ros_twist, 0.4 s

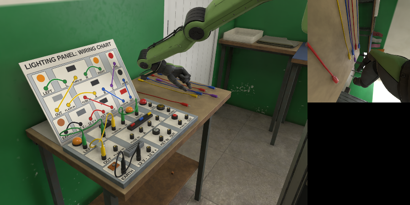R 237 -493 895, -53 64 -55, -75 -66 -4, 11, tips 15 28 124, 15 65 125, 6 43 74, -10 40 66. Camera 559 436 1332, -16 -87 -47, -98 18 1

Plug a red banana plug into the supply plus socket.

twist: {linear: {x: 0.044, y: 0.057, z: -0.030}, angular: {x: -0.04, y: -0.03, z: 0.03}}
gripper: {position: 0.011}
thumb: {thumb_x: 0.000, thumb_y: 0.000, thumb_z: 0.000}
index: {index_x: 0.000, index_y: 0.000, index_z: 0.000}
middle: {middle_x: 0.000, middle_y: 0.000, middle_z: 0.000}
ring: {ring_x: 0.000, ring_y: 0.000, ring_z: 0.000}
